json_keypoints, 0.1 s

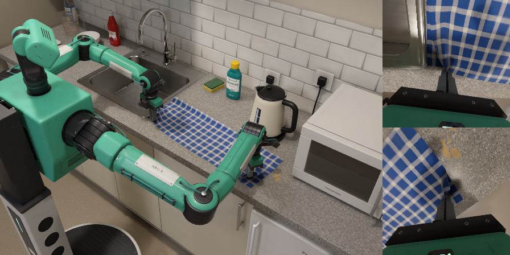R 502 -593 34, 0 -1 -100, -53 -85 0, 3. L 523 -46 34, 0 0 -100, -11 -99 0, 2. Camera -448 -1101 1139, 59 50 -64, 64 -77 -1
{"right": {"points": [501.4, -592.2, 153.9, 507.8, -583.4, 33.8, 495.8, -602.5, 33.9]}, "left": {"points": [523.3, -45.9, 153.8, 521.9, -57.3, 33.8, 524.3, -35.1, 33.7]}}

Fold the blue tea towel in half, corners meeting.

{"right": {"points": [511.8, -591.7, 197.2, 522.4, -582.5, 77.4, 510.2, -603.2, 77.1]}, "left": {"points": [534.0, -50.5, 196.6, 536.8, -62.5, 76.7, 538.8, -40.0, 76.6]}}
